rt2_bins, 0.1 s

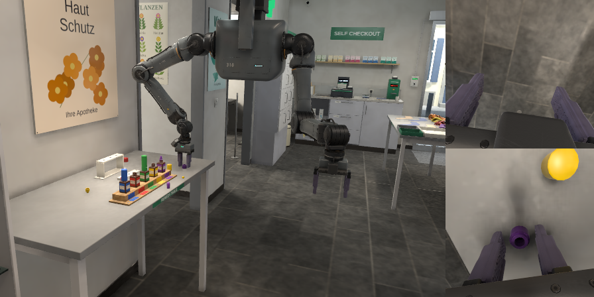R -33 -349 901, 0 0 -100, -10 -99 0, 41. L 465 420 1026, 0 0 -100, 0 -100 0, 94. Base. Camera 1745 386 1473, -93 -27 -24, -29 96 3

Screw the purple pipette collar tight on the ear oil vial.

0 128 128 127 128 128 128 143 128 128 128 128 128 128 0 128 128 128
